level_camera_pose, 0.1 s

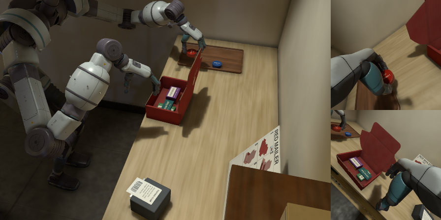R -89 949 1173, 0 100 0, 100 0 3, 101, tips 22 -2 154, 30 118 155, 6 119 155. L 171 1049 1646, 1 100 0, -97 0 26, 49, tips 21 -20 153, 30 -91 155, 5 -88 155. Base. Camera 1979, 1 67 74, 100 -2 0
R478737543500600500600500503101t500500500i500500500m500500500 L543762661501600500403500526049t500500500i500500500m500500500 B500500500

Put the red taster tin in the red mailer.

L537762647500600500404500528034t502486498i499510498m500505499
